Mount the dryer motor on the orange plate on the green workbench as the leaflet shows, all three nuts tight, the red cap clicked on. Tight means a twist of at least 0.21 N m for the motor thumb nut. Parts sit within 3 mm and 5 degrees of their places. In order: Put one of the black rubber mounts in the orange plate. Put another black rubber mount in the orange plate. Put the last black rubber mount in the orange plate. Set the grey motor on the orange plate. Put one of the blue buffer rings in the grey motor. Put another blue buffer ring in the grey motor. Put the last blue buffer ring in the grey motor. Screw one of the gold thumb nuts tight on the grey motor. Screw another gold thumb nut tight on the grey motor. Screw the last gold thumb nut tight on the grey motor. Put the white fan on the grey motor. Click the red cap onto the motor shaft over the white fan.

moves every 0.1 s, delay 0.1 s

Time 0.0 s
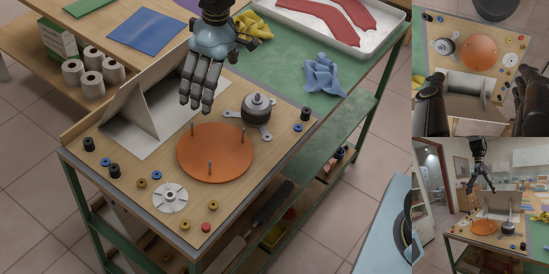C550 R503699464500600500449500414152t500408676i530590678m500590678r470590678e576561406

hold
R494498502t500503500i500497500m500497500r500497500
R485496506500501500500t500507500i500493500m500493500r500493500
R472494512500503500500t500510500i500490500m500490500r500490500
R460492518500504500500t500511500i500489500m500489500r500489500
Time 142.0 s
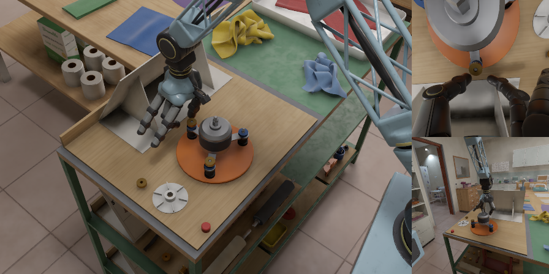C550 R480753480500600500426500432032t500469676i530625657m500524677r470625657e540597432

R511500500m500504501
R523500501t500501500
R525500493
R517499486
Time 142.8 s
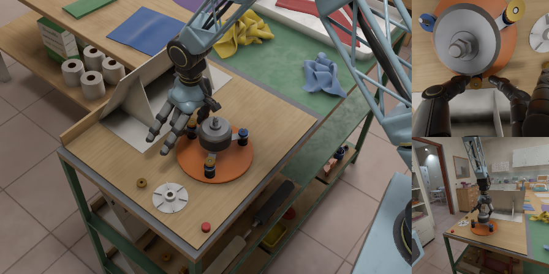C550 R489753476500600501427500432037t500468676i530625657m500528678r470625657e542592429

R499484501500480500500
R494486489500475500500
R493496483500475500500
R496506487500484499500
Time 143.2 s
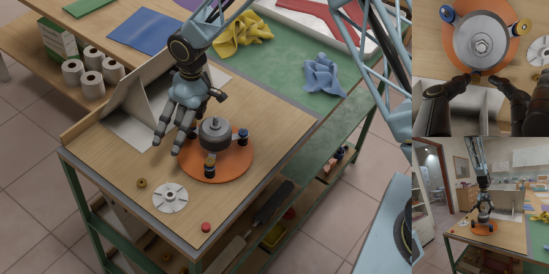C550 R488748474500600500450500413036t500469676i530625657m500528678r470625657e547590430

R497510496500497500500
R493512498499514500500
R489513498498528500500e479509493
R485513498498535501500
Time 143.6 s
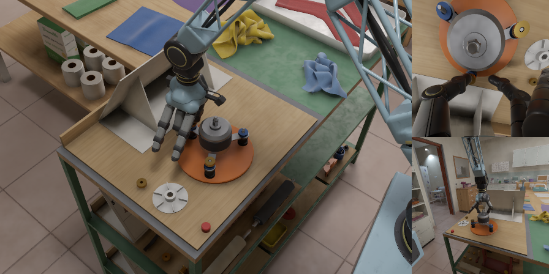C550 R487749472501600502446502416036t500469675i530625657m500528678r470625657e545590429

R484512499498536501500
R485512502498535502500
R487511504498532502500
R495507502498515502500
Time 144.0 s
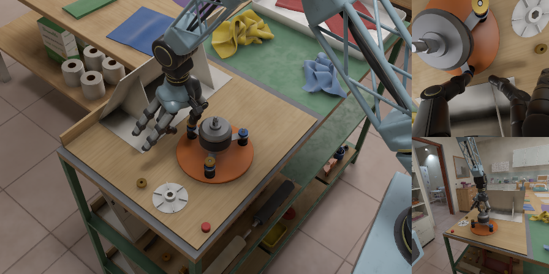C550 R481749473502600502411503454038t500467675i530625657m500528678r470625657e535592422

R505503501498496503500
R508498500497490503500t500504501
R507494501498490502500
R511495507498478501500
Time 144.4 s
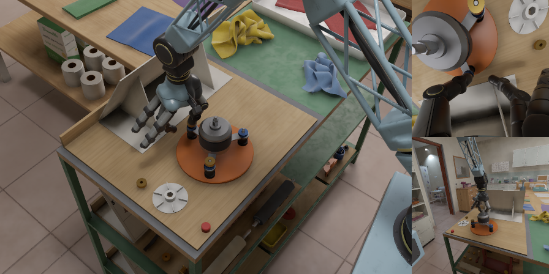C550 R482749473501600501412501452034t500470676i530625657m500528678r470625657e536591422

R517498514499462501500t500499500
R516501516499466501500
R508501508499484501500
R500500500500497500500
